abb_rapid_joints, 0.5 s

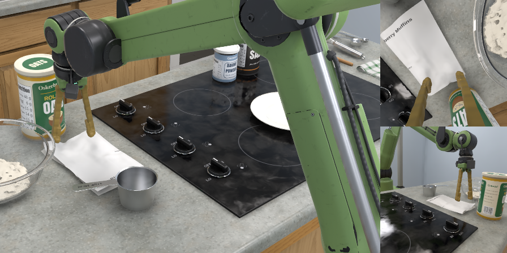R joints -3 30 114 -3 83 21, 851 26 52, 11 -5 -99, 32 95 -1, 62. Torso joints 228. Camera -144 594 732, 63 -59 -50, -66 -75 5
MoveAbsJ [-2.8,30.2,113.7,-3.0,82.7,21.5], vmax, fine, tool0;
g_MoveTo 61.7;
Set_torso [228.4];

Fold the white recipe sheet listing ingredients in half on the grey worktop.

MoveAbsJ [-4.0,32.8,116.4,-4.5,81.0,28.4], vmax, fine, tool0;
g_MoveTo 57.7;
